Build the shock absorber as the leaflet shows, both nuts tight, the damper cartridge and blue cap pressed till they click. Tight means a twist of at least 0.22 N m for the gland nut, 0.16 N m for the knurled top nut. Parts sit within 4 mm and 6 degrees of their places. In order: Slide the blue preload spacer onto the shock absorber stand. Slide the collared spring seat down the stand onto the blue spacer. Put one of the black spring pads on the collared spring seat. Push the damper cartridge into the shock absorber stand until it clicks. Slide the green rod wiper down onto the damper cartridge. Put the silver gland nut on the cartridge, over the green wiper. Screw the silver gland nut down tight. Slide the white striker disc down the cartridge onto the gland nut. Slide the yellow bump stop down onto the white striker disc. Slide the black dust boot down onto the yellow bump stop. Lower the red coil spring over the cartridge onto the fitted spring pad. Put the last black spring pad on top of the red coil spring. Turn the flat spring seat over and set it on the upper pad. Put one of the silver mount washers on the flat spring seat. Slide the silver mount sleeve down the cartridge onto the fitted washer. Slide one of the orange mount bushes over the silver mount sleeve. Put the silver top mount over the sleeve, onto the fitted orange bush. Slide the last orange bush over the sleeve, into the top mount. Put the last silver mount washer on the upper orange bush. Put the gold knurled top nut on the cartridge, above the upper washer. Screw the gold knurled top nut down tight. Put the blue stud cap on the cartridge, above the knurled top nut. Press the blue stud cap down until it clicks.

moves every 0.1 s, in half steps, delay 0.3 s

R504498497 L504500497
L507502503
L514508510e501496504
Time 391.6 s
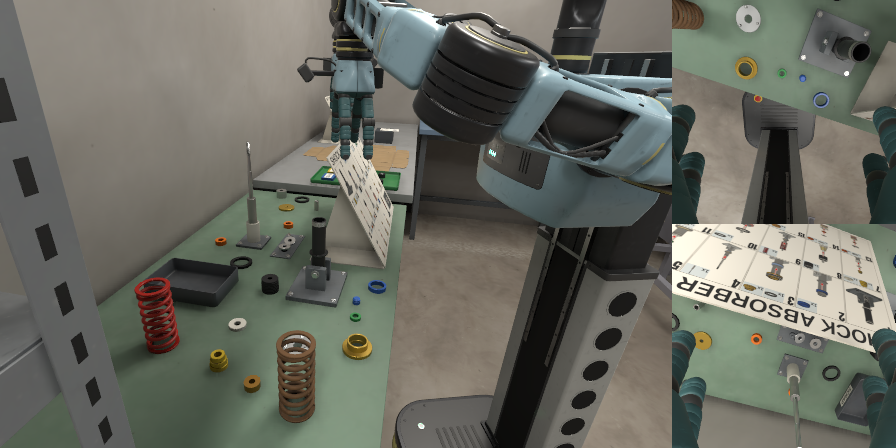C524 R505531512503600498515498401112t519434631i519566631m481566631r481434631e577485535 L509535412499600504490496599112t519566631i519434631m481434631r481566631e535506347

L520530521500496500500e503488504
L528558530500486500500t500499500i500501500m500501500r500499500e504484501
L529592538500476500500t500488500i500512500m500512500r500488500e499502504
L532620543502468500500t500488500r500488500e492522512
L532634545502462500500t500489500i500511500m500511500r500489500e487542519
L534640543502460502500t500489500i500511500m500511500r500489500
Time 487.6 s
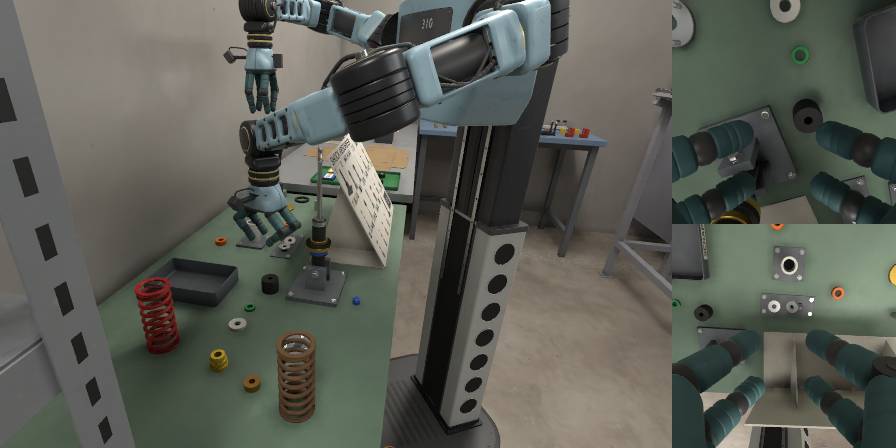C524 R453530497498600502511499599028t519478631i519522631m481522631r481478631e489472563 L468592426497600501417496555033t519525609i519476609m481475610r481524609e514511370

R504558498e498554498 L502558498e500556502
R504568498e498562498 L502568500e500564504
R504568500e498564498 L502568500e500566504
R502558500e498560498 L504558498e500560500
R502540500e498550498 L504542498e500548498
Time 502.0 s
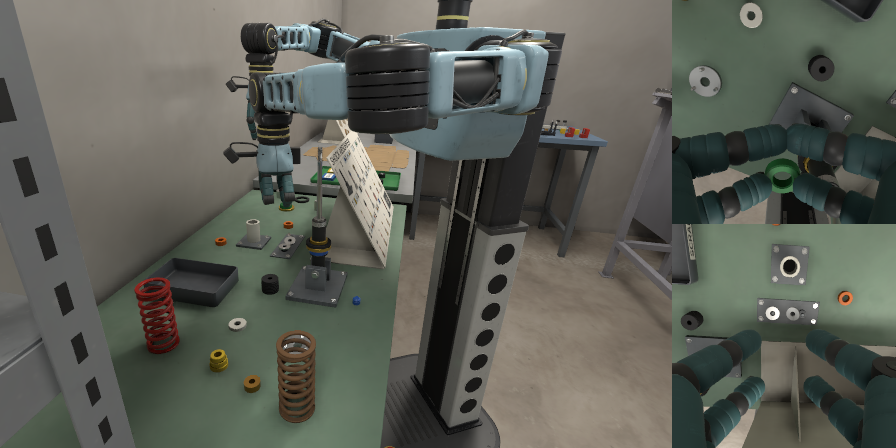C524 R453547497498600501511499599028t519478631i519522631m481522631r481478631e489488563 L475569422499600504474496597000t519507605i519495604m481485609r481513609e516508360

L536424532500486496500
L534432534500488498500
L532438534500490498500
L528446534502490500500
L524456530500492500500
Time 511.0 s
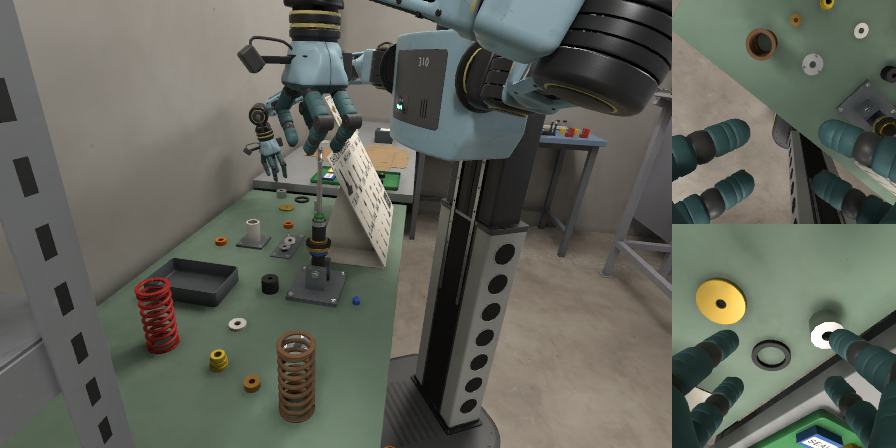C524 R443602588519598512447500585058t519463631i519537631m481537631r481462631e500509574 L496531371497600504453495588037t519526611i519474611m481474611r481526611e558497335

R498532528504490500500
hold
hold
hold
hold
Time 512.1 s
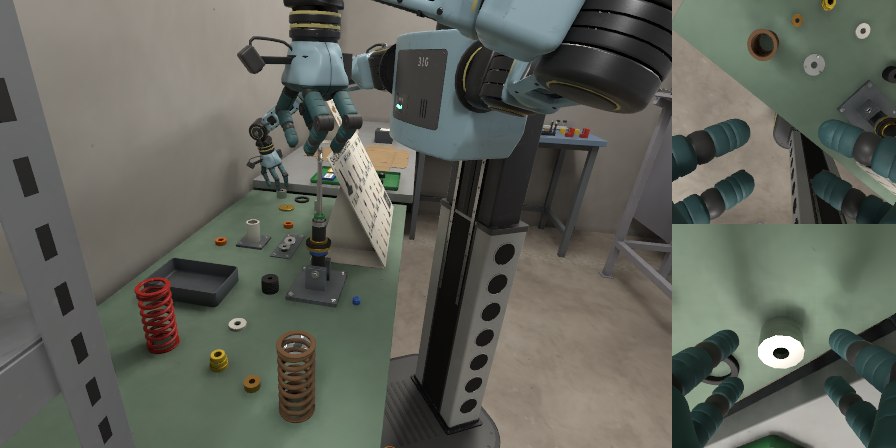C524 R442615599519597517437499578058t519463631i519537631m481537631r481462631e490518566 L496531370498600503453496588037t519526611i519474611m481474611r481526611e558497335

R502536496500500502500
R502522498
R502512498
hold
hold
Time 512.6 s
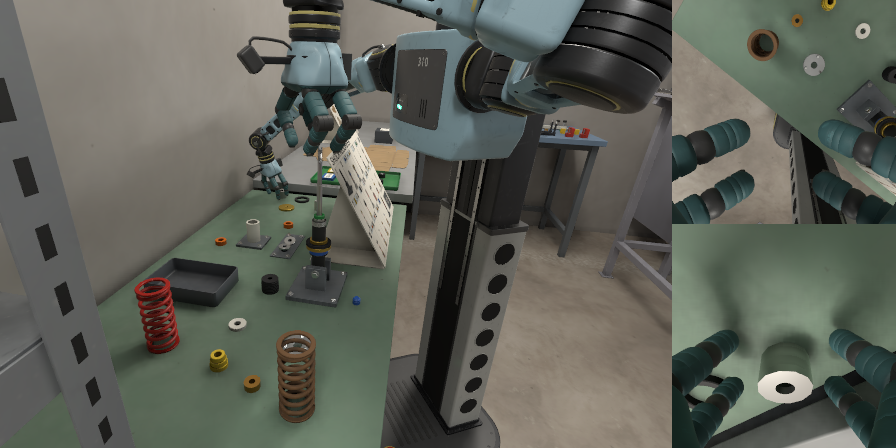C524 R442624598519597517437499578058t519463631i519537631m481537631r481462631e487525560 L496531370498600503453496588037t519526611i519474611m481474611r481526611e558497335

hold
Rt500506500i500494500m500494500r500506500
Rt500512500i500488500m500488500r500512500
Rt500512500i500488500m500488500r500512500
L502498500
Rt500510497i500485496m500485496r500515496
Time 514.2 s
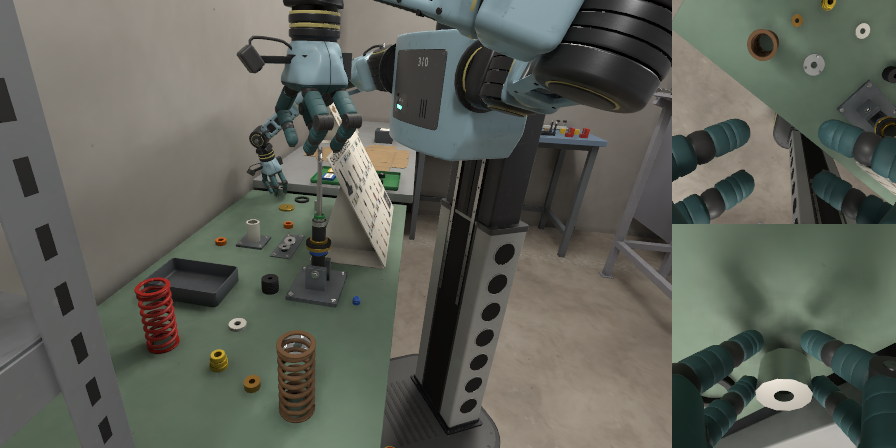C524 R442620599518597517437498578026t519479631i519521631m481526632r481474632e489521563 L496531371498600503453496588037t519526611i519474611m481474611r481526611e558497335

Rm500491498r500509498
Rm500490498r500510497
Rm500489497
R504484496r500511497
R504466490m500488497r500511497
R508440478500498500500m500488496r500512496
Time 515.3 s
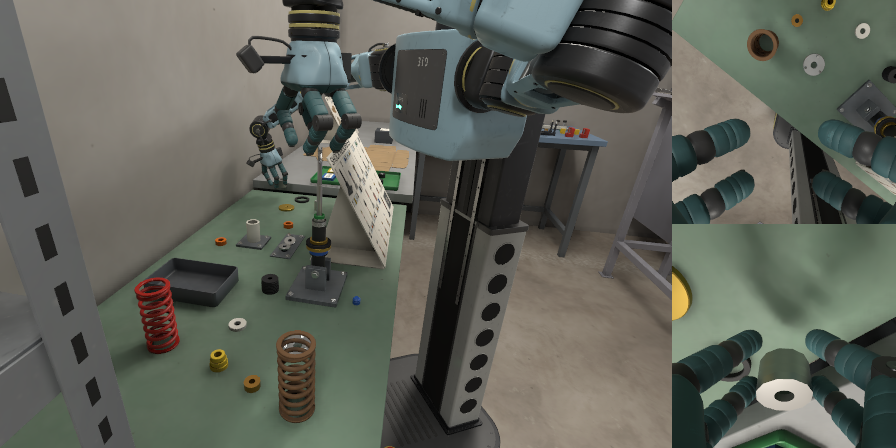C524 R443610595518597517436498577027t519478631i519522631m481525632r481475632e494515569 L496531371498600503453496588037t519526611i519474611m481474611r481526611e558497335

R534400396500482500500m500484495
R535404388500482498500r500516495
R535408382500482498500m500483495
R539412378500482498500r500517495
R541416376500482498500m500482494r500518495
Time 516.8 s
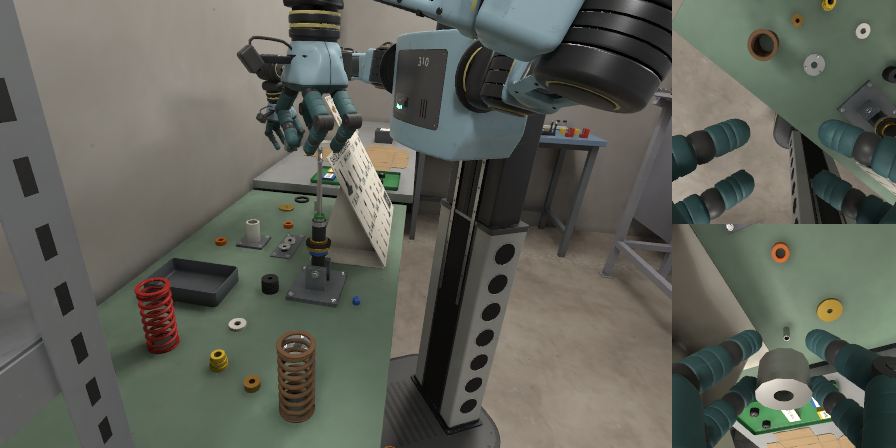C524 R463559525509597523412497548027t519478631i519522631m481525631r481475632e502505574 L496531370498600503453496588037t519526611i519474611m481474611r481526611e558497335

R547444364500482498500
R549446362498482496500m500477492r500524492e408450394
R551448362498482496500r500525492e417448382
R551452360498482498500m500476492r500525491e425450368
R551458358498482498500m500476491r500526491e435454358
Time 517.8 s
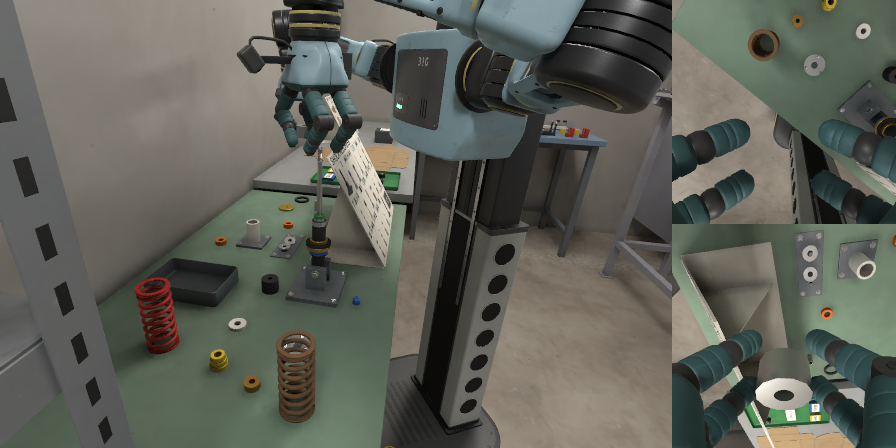C524 R478540473504597526404497527027t519478631i519522631m481525631r481475632e472489538 L496531370498600503453496588037t519526611i519474611m481474611r481526611e558497335

R545484370498482498500m500473490
R536496390498486498500r500529489
R528508412498488498500r500529488
R520510442m500472489r500530488
R512508468
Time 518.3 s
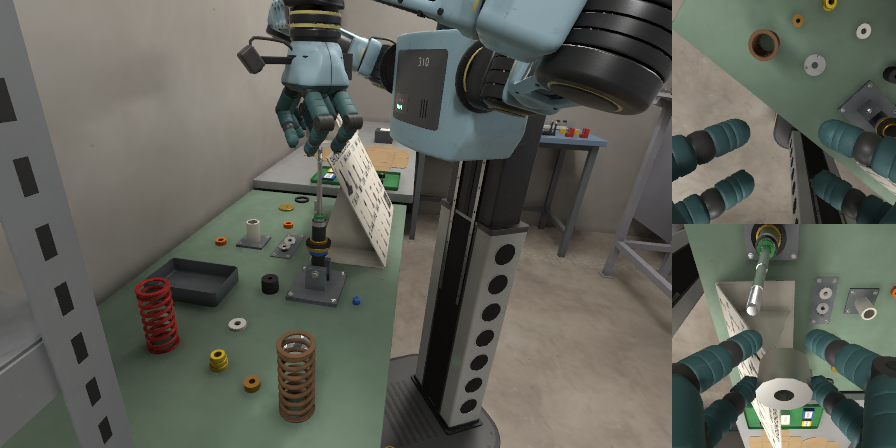C524 R488535444502596527401498514027t519478631i519522631m481525631r481475632e470482504 L496531370498600503453496588037t519526611i519474611m481474611r481526611e558497335

R508504486498498500500m500471489
Rr500531487
Rm500470488
hold
Rr500532486
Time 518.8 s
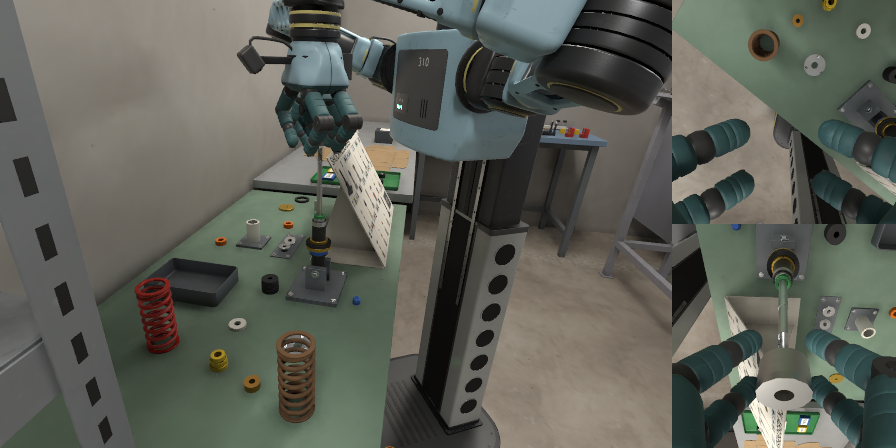C524 R490537436501597526401498511027t519478631i519522631m481525631r481475632e472483496 L496531370498600503453496588037t519526611i519474611m481474611r481526611e558497335

R502500504m500469487
R502504506
R502506506m500468487r500533485
R502508504
R502508502r500534485
R502510502m500467486
R502520502r500534484
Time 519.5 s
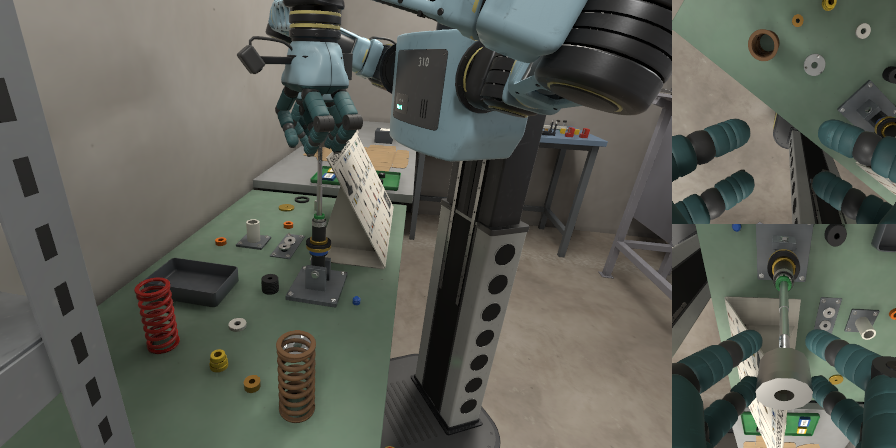C524 R490537436501597526401498511027t519478631i519522631m481525631r481476632e472483496 L496531370498600504453496588037t519526611i519474611m481474611r481526611e558497335

R502534504m500466486
R502554504m500466485r500535484
R502576506r500535483
R502596504498500500500m500465485e490538496
R502612504m500465484r500536483e492546488
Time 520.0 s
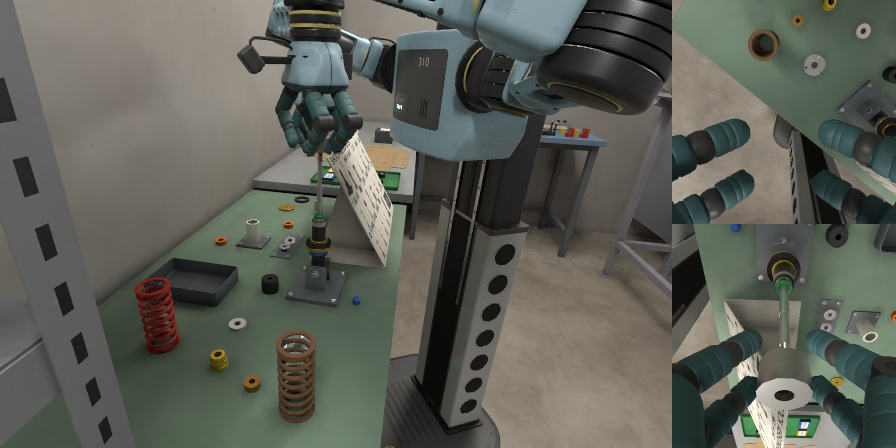C524 R490542436501597526401498511027t519478631i519522631m481525632r481476632e471485496 L496531370498600504453496588037t519526611i519474611m481474611r481526611e558497335

R502618502m500464484e494550484
R504618502r500536482
R504608502m500464483r500537482
R504594502m500463483
R502574502
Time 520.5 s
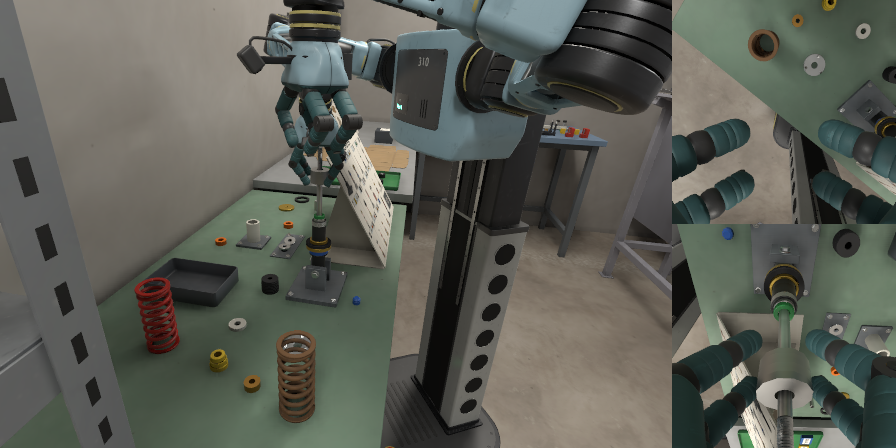C524 R490560436501597526401498511027t519478631i519522631m481525632r481476632e470492494 L496531370498600504453496588037t519526611i519474611m481474611r481526611e558497335

R502554504m500463482r500537481
R502536504m500462482r500538481
hold
hold
Rm500461481
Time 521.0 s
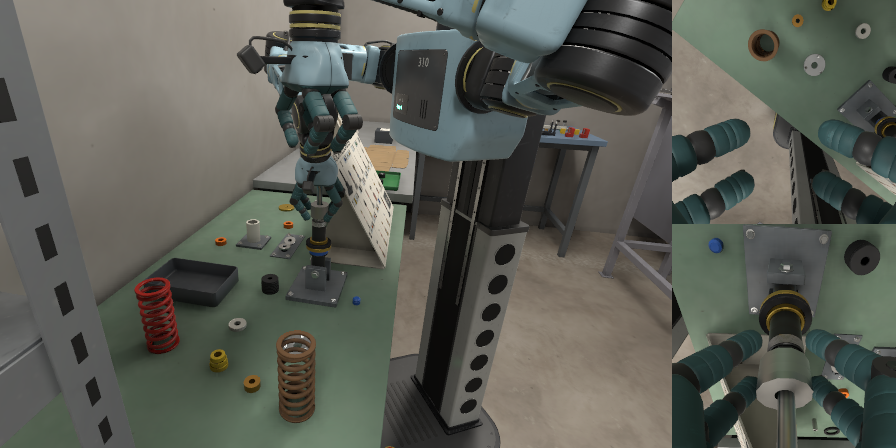C524 R490578436501597526401498511027t519478631i519522631m481525632r481476631e469501491 L496531370498600504453496588037t519526611i519474611m481474611r481526611e558497335

hold
Rr500538481
Rr500538480
R500498502500512500500m500460480
R496498504500532500500
R490498506500560500500
R486498508500588500500
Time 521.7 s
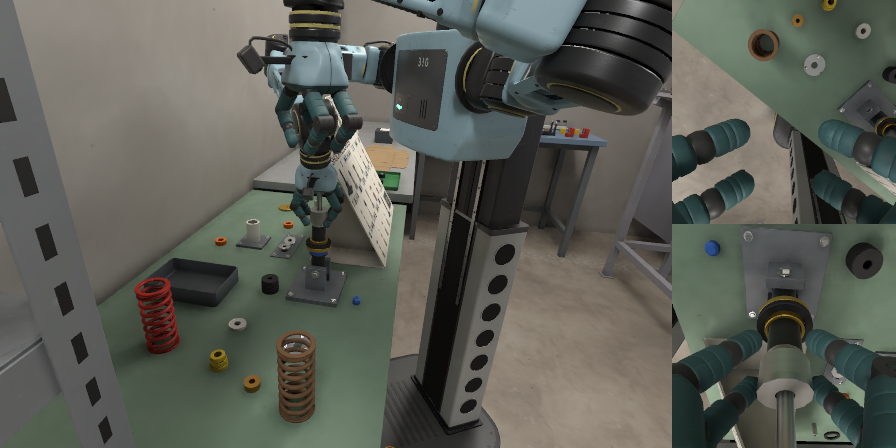C524 R490580436501597525401498511027t519478631i519522631m481525632r481476631e469502491 L496531370498600504453496588037t519526611i519474611m481474611r481526611e558497335

R484498512500606500500
R484498516500616500500
R486498520500620500500e488494564
R490498522500620500500e490490568
R492498524500620500500e492492572
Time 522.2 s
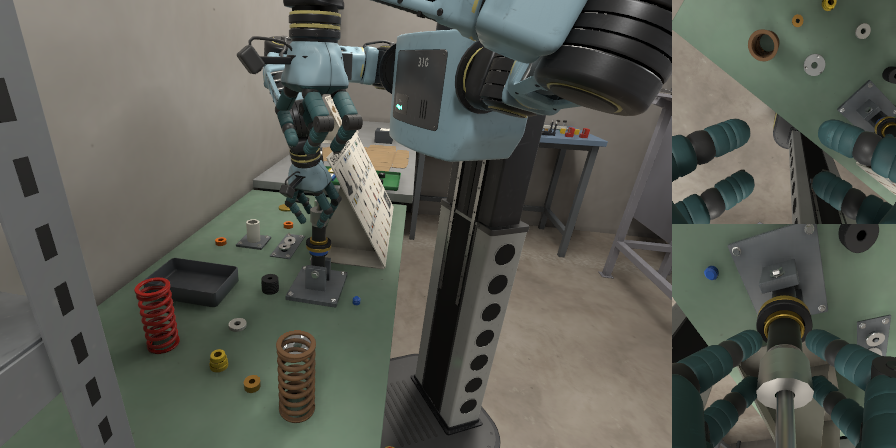C524 R488580438513597522417498556027t519478631i519522631m481525632r481476631e467503498 L496531370498600504453496588037t519526611i519474611m481474611r481526611e558497335

R496500526500620500500
R500500526500622500500
R504500526500622500500
R506500526500620500500
R510500526500620500500
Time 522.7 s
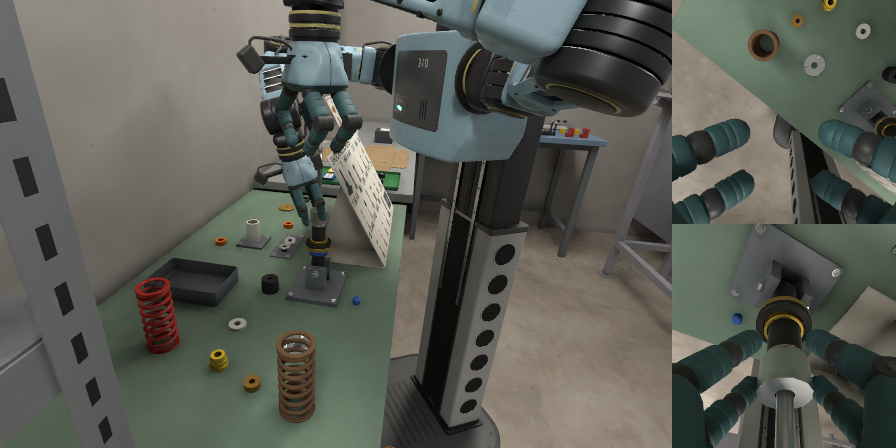C524 R487580442524597507476499597027t519478631i519522631m481525632r481476631e465502510 L496531370498600504453496588037t519526611i519474611m481474611r481526611e558497335

R514500524500620498500e510478558
R518500522500620498500
R518498518500612498500
R518498514500600498500t500498500i500501500m500462481r500538481
R516498510500574500500t500488500i500512500m500471486r500529486
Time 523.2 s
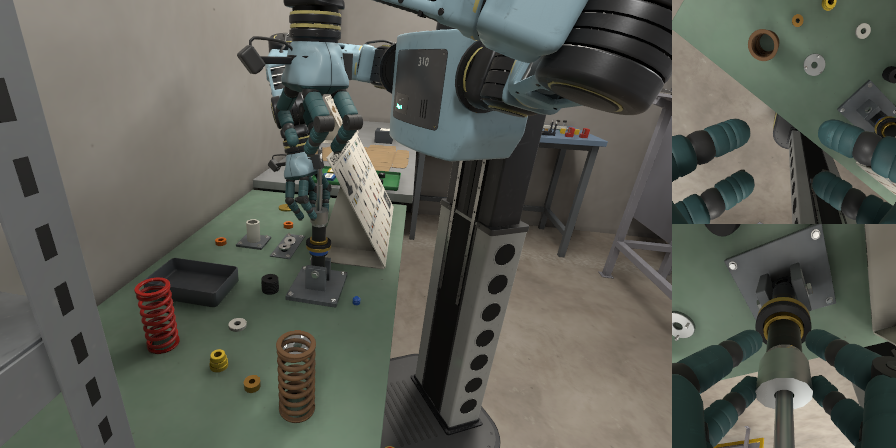C524 R489580447520597486562499578027t519478631i519522631m481524632r481476631e467498526 L496531370498600504453496588037t519526611i519474611m481474611r481526611e558497335

R512498508500544500500m500473487r500527487
Rm500475488r500526488
Rm500477489r500525488
R502498504m500479490r500524489
Rm500480491r500523490
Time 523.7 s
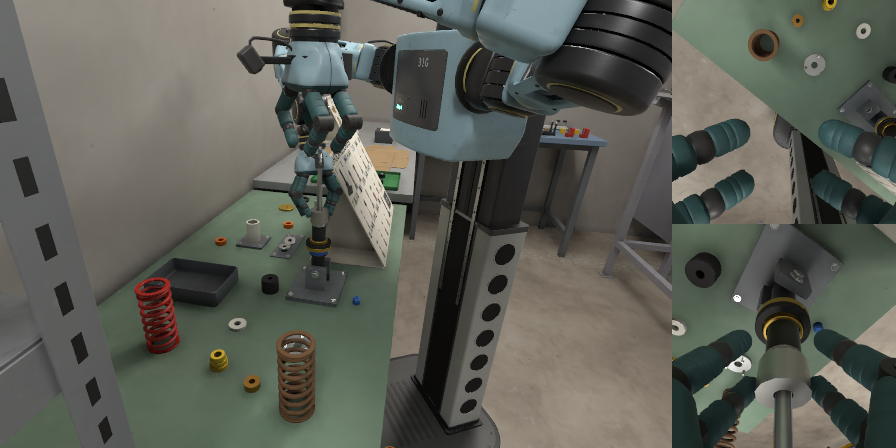C524 R493580448510597477594499535044t519469631i519530631m481524631r481475631e468497529 L496531370498600504453496588037t519526611i519474611m481474611r481526611e558497335

Rm500482492r500522491
Rm500484493r500520492
Rm500485494r500519493
Rm500487495r500518494
Rm500488495r500516494
Rm500490496r500515495
R502496504m500491497r500514496
Rm500493498r500512497
Rm500495498r500511497
Rm500496499r500510497
Rm500498500r500509498
Rm500499500r500507498
Rm500500501r500506499
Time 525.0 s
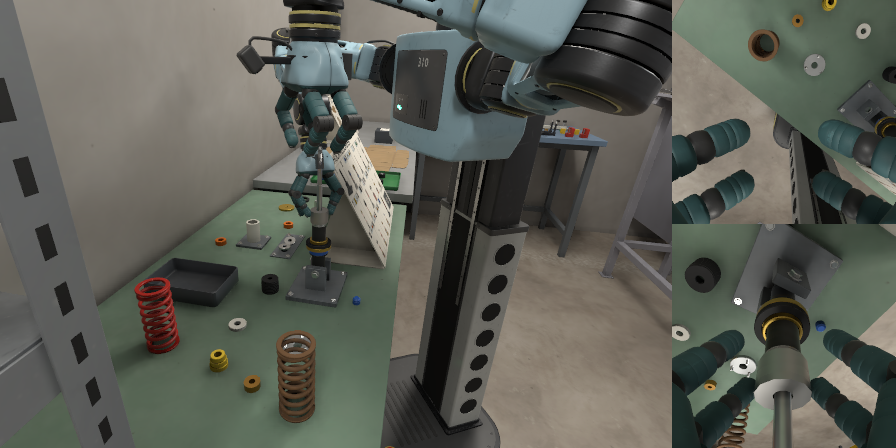C524 R493580448510597477595498532051t519467631i519534631m481525629r481474630e468497528 L496531370498600504453496588037t519526611i519474611m481474611r481526611e558497335

Rm500502501r500505499
Rm500503501r500503500
Rm500505501r500502500
Rm500506501r500501500
Rr500501500
Rr500499500
Rr500499500
Rr500498500
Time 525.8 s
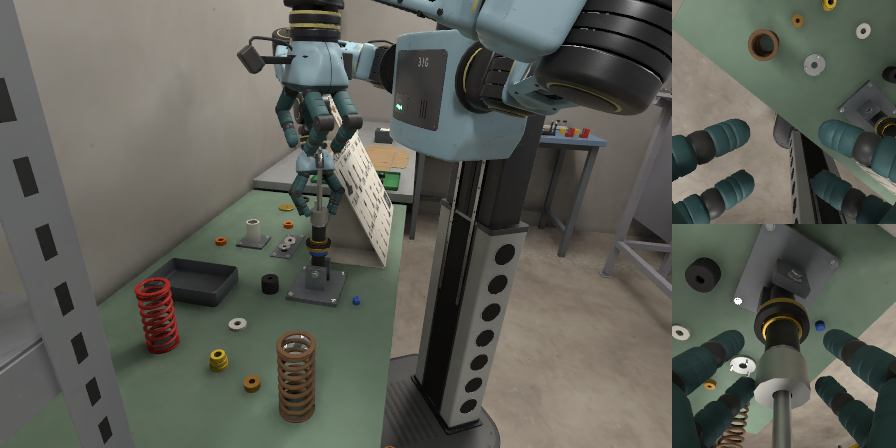C524 R493580448509597477595498532051t519467631i519534631m481531631r481472631e468497529 L496531370498600504453496588037t519526611i519474611m481474611r481526611e558497335

Rr500497500
Rr500496500
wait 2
R496500500500478500500
R492502498500452500500
R486502494500420500500
R484500490500394500500
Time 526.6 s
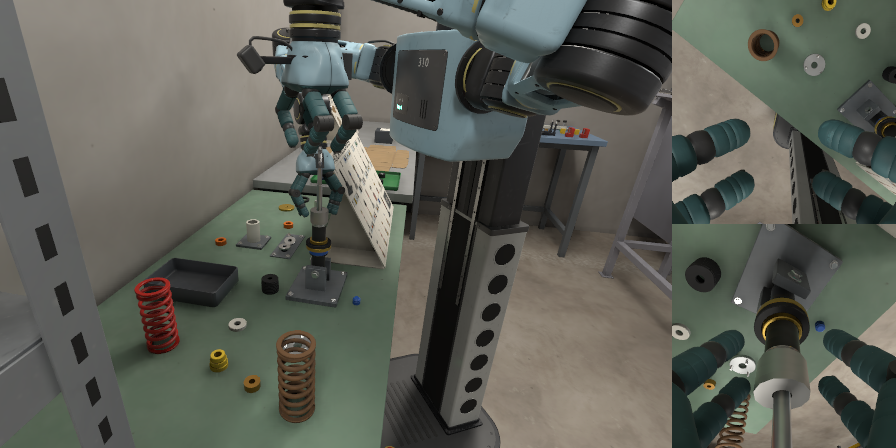C524 R493580448510597477594499535051t519467631i519534631m481533631r481467631e468497529 L496531370498600504453496588037t519526611i519474611m481474611r481526611e558497335

R484498486498378500500
R488498482498370498500
R492496478498366498500e490518432
R496496476498366498500e494512418
R502498476498364500500e498510412
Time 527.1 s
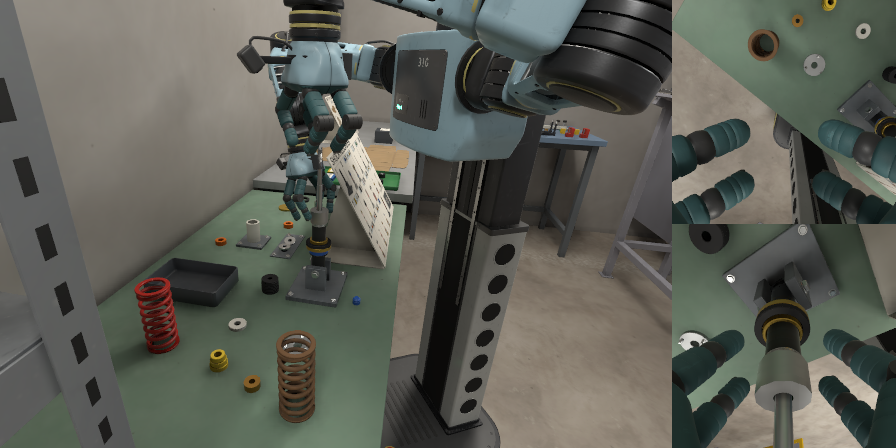C524 R489580447521597487559498581051t519467631i519534631m481533631r481467631e467499525 L496531370498600503453496588037t519526611i519474611m481474611r481526611e558497335

R506498478500364500500
R510498478500366500500
R514498478500366500500
R518500480500366500500
R520500484498366500500
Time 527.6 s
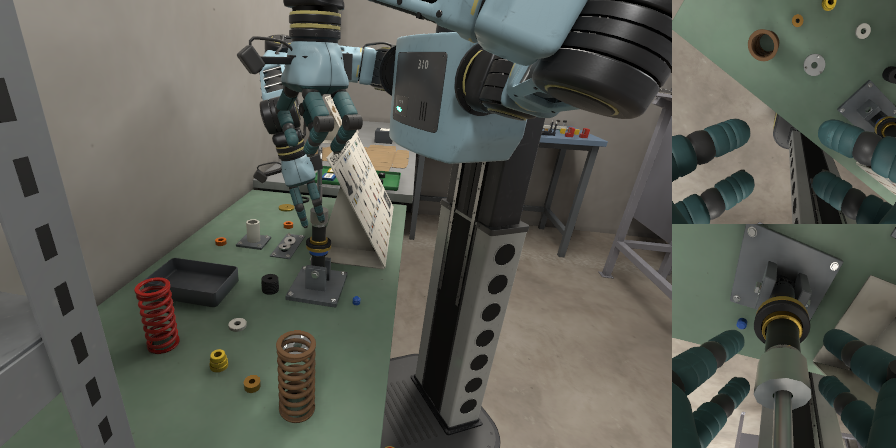C524 R487580443524597509472498596051t519467631i519534631m481533631r481467631e466502510 L496531370498600504453496588037t519526611i519474611m481474611r481526611e558497335

R522498488500366500500
R524498492500366500500e516486446
R524498496500366500500
R526500502500366500500
R526500506500366500500
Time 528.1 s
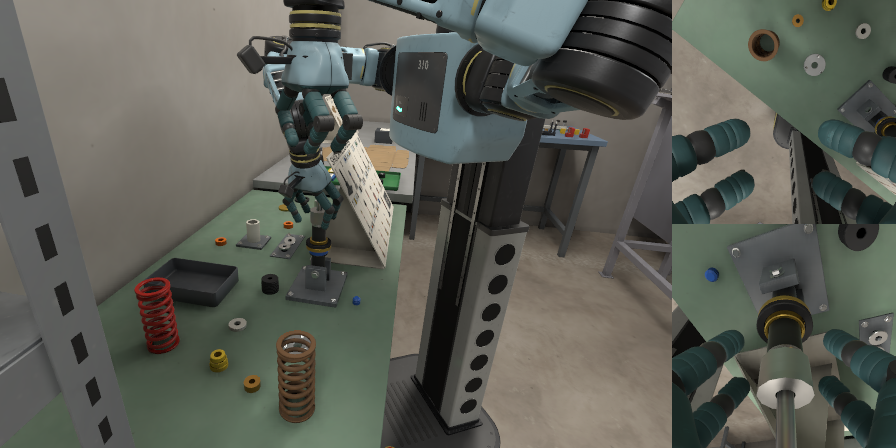C524 R489580437508597524407498536051t519467631i519534631m481533631r481467631e468503495 L496531370498600504453496588037t519526611i519474611m481474611r481526611e558497335

R526500510500366500500
R524500514500366500500
R522500518500366500500
R518498522500366500500
R514498524502366500500
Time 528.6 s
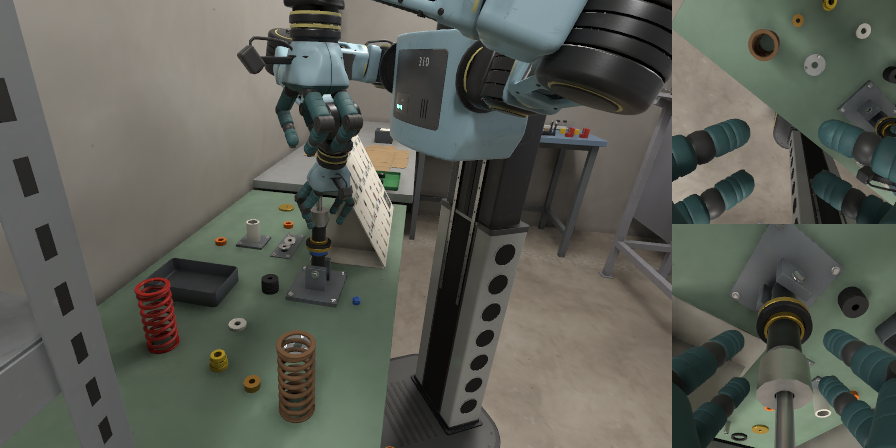C524 R494580436485597521414498448051t519467631i519534631m481533631r481467631e470500488 L496531370498600504453496588037t519526611i519474611m481474611r481526611e558497335

R508498528502366500500
R506498530502368500500
R502498528500380500500
R500498522500398500500t500506500i500494500m500494500r500506501
R500498516500432500500t500502499i500496499m500496499r500503500
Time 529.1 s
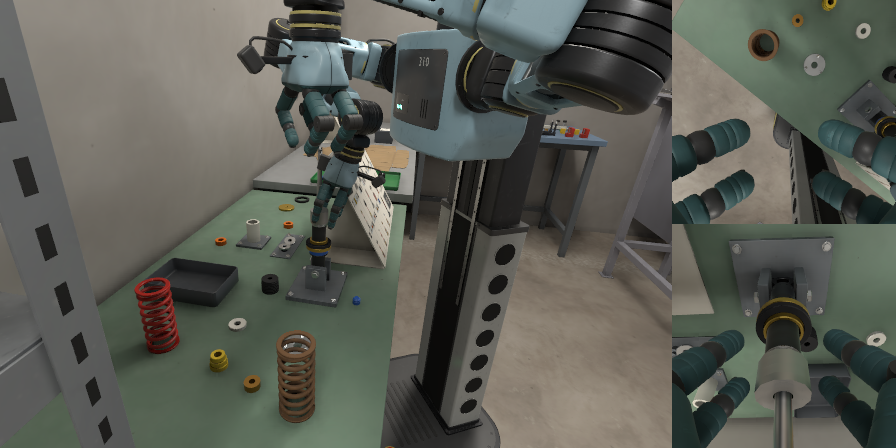C524 R499580440475597499498498400051t519467631i519534631m481533631r481467631e469493494 L496531370498600504453496588037t519526611i519474611m481474611r481526611e558497335

Rt500510498i500484497m500484496r500515497
Rt500505500i500495500m500495500r500505500
R502500502i500496501m500501501r500504501
Rt500503501i500499501r500498501
Rt500505499i500492498m500490498r500509498
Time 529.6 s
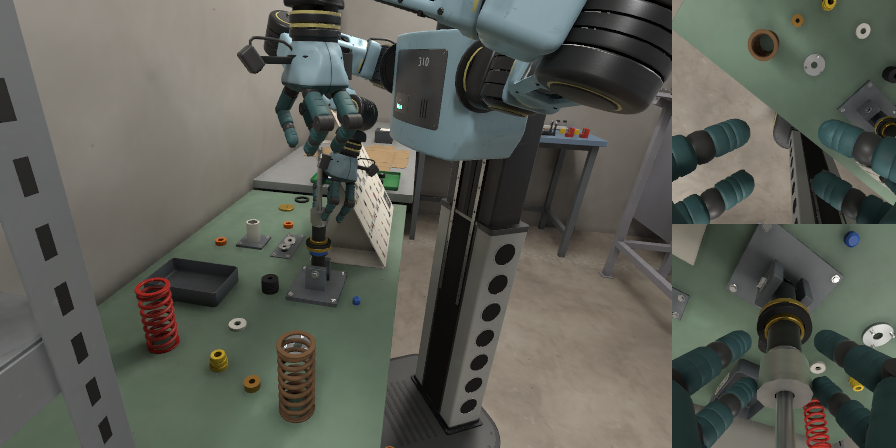C524 R499580443478597488543498410032t519475630i519523630m481526630r481474630e468490501 L496531370498600504453496588037t519526611i519474611m481474611r481526611e558497335

Rt500513496i500478492m500476492r500523492
Rt500519492i500469485m500465485r500534485
Rt500513495i500480491m500470488r500530488
Rt500490504i500517506m500497500r500503500
Ri500521508m500497500r500504500
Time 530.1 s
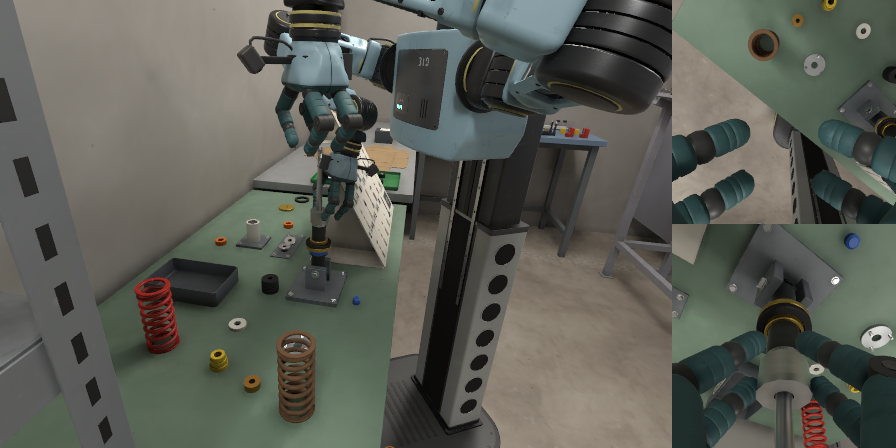C524 R499580443478597488543498410010t519484628i519510627m481525631r481475631e468490501 L496531370498600504453496588037t519526611i519474611m481474611r481526611e558497335

Rt500490504i500518507m500496500r500505500
Rm500494500r500507500
Rm500493500
Rm500492499r500508499
Rr500509499
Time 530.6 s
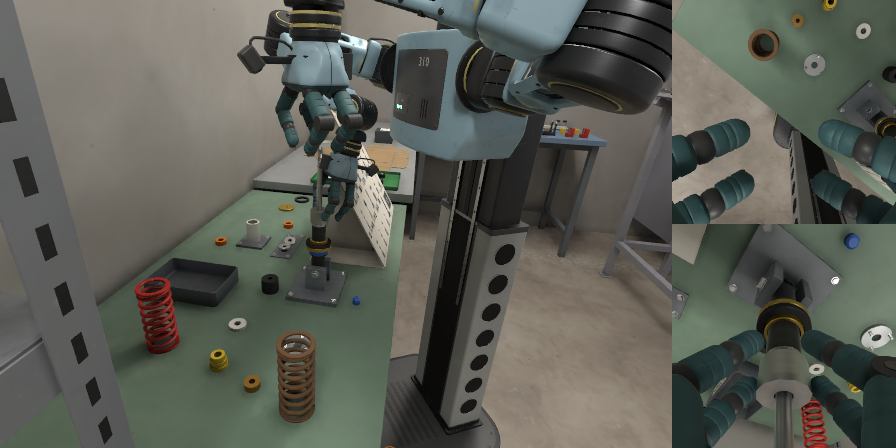C524 R499580443478597488543498410025t519479631i519520630m481526632r481474632e468490501 L496531370498600504453496588037t519526611i519474611m481474611r481526611e558497335

R500502502500502500500m500491498r500510498
R502502498500520500500m500490498
R504502494500544500500r500511497
R504502488500574500500m500489497r500511497
R502500482500600500500m500488497r500512497
R500500480500616500500r500512497
R496500480500624500500m500487496r500513496e512526450
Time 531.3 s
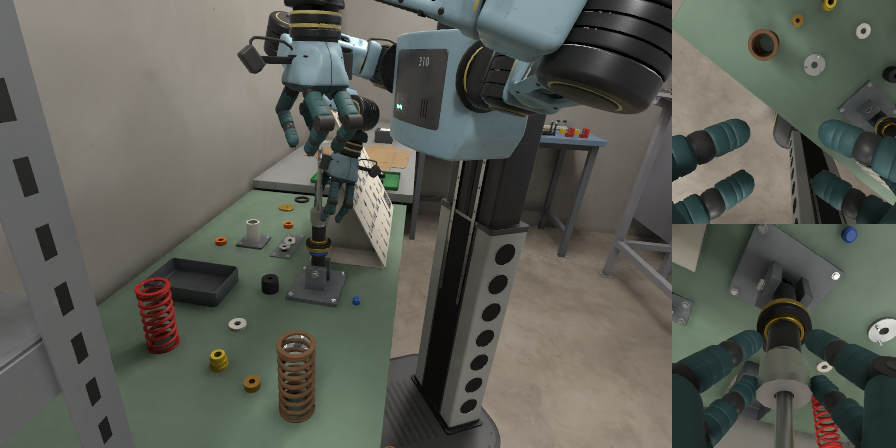C524 R499580442476597491531499405027t519478631i519522631m481526632r481475632e468490500 L496531370498600503453496588037t519526611i519474611m481474611r481526611e558497335

R494500480500626500500m500486496e510524460
R490500482498626502500r500514496e506528472
R486500484498626502500m500485496e502528484
R484500488498626502500r500515496e500526492
R482500492500626500500m500484495e498520500
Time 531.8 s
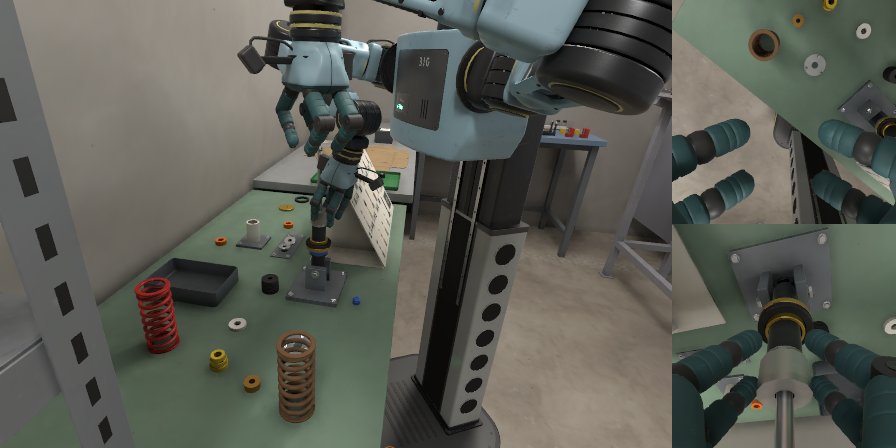C524 R497580437478597513447499415027t519478631i519522631m481525632r481475632e470497489 L496531370498600504453496588037t519526611i519474611m481474611r481526611e558497335

R480500496500626500500m500483495r500516495e494520510
R478500500500626500500
R478500504500626502500m500482494r500516495
R478498508498626502500m500481494r500517495
R480498512498626502500
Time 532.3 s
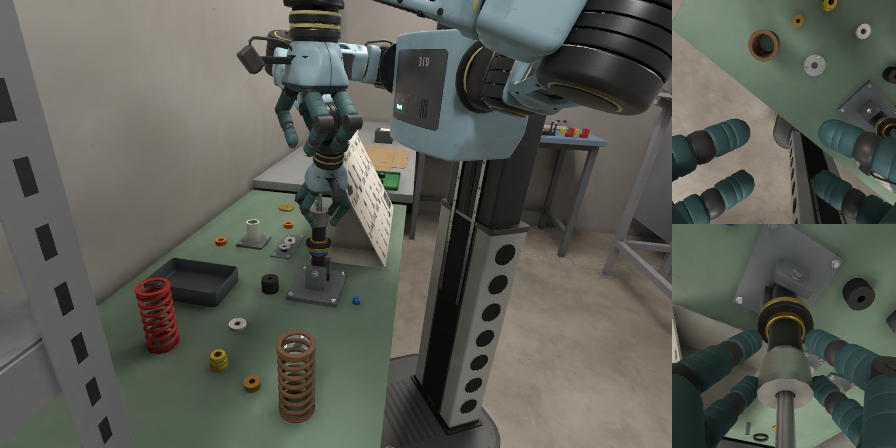C524 R492580435493597525403499476027t519478631i519522631m481526632r481476632e470500488 L496531370498600504453496588037t519526611i519474611m481474611r481526611e558497335

R482498516498626500500m500480494
R484500520500626500500m500479493r500518494
R486500522500626500500
R488500524500626500500m500478493r500519494e490494572
R494500526500626500500m500478493
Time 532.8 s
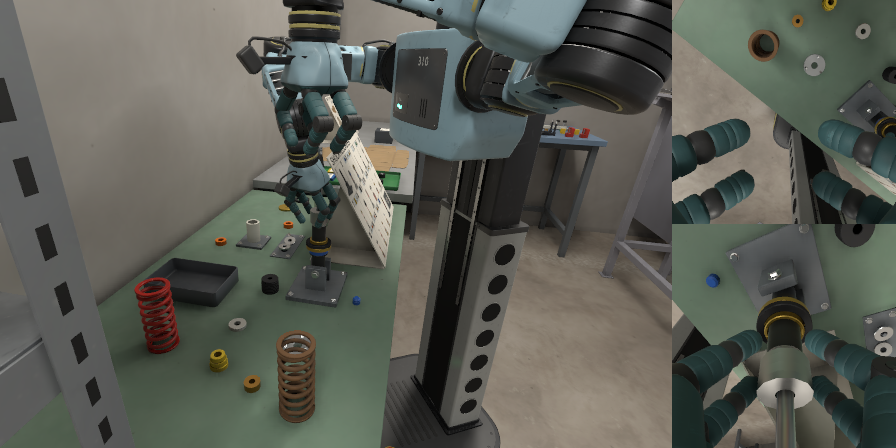C524 R488580438513597521418498558027t519478631i519522631m481526632r481476632e467503496 L496531370498600504453496588037t519526611i519474611m481474611r481526611e558496335

R496500528500626500500m500477493
R502500528500626500500r500521493
R506500528500626498500m500477492
R510500526500626498500m500477492r500522493
R514500524500626498500m500477492r500523492
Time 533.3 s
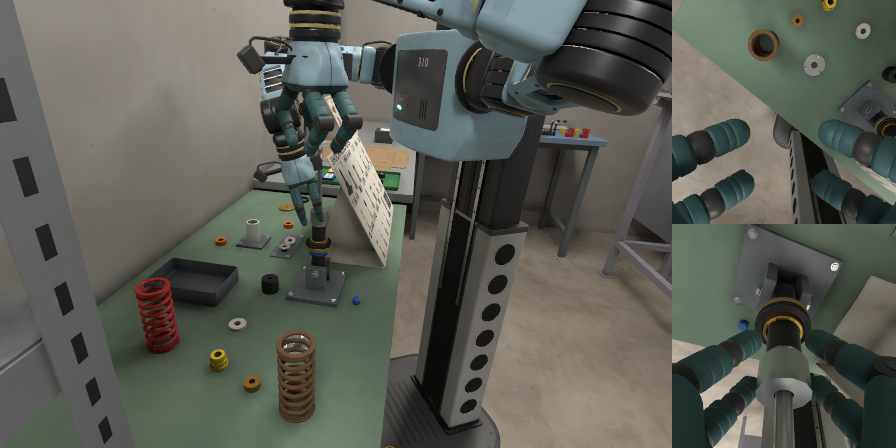C524 R487580444524597504491498600027t519478631i519522631m481524631r481475632e465502511 L496531370498600504453496588037t519526611i519474611m481474611r481526611e558497335

R516500522500626500500r500524492
R518500518500624500500m500476492e508478542
R520500514500612498500r500525491e506480528
R518500510498596498500t500493500i500507500m500482493r500520493
R512500508498566498500t500488500i500512500m500489495r500514495
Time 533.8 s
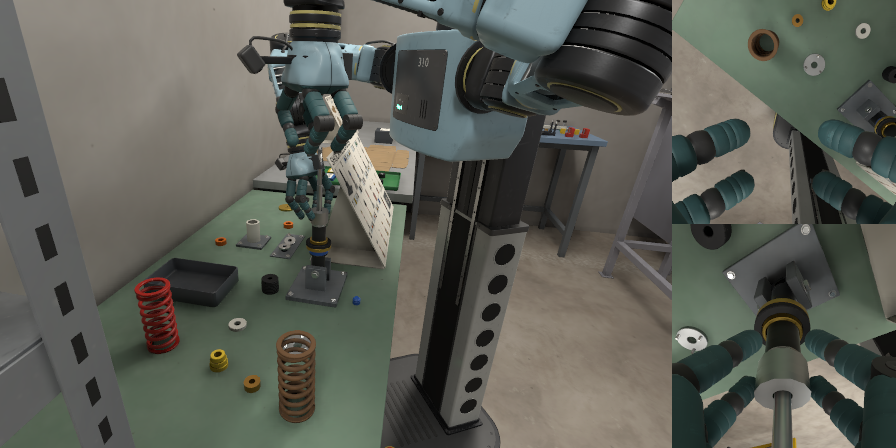C524 R491580448517597482575499566027t519478631i519522631m481524631r481474632e467499527 L496531370498600504453496588037t519526611i519474611m481474611r481526611e558497335

Rm500490495r500512495
R504498504m500492496r500511495
Rm500493497r500509496
Rm500494497r500507497
Rm500495498r500506497
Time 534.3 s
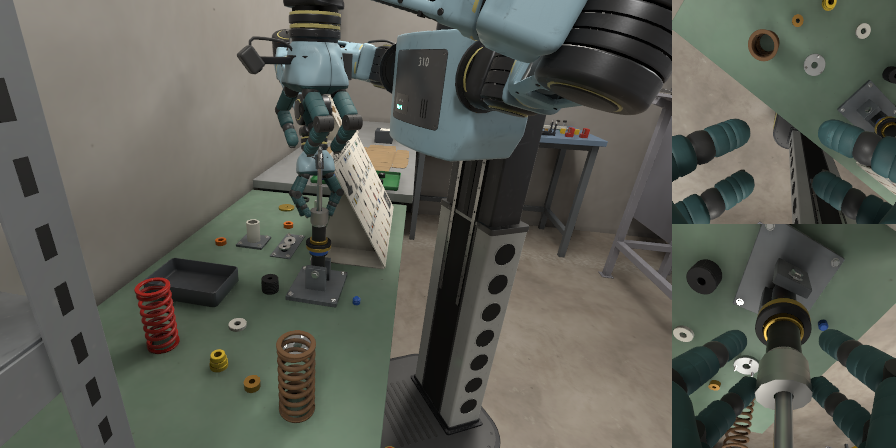C524 R493581448508597476596499528048t519467631i519532631m481525630r481474631e468497529 L496531370498600504453496588037t519526611i519474611m481474611r481526611e558497335

Rm500497499r500505498
R502498502500500500500m500498500r500504499
R502498502m500499500r500502500
Rm500501500r500501500
Rm500502500r500500501
Rm500504501r500499501
Rm500505501r500498501
Rm500505501r500497500
Rm500504501r500496501
Rr500496500
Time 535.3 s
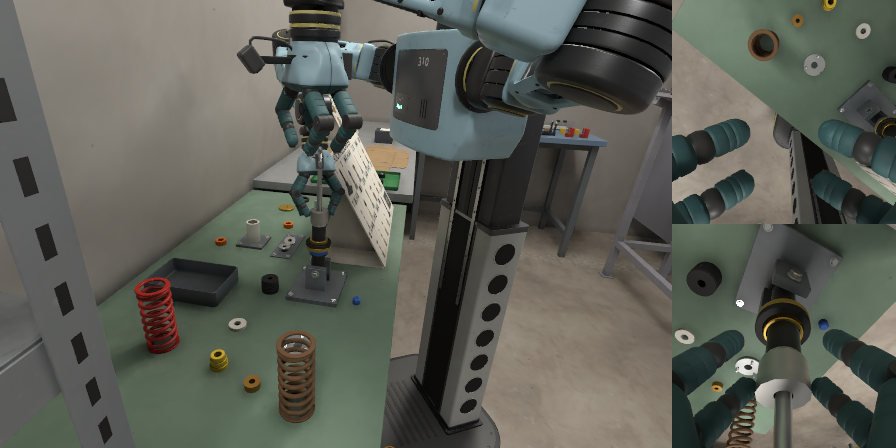C524 R493580448508597476596499527050t519467631i519533631m481528630r481472630e468497529 L496531370498600504453496588037t519526611i519474611m481474611r481526611e558497335

R502500504
Rr500498500
hold
hold
hold
